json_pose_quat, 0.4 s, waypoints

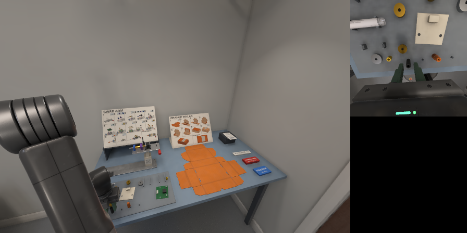R 385 -29 40, 0 0 -100, -41 -91 0, 27. Camera -97 -58 707, 71 -58 -40, -63 -78 0
{"arm": {"position": [0.385, -0.029, 0.040], "rotation": [0.000, -0.977, 0.212, 0.001], "gripper": 0.027}}

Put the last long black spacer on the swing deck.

{"arm": {"position": [0.386, -0.029, 0.036], "rotation": [0.000, -0.977, 0.212, 0.000], "gripper": 0.000}}
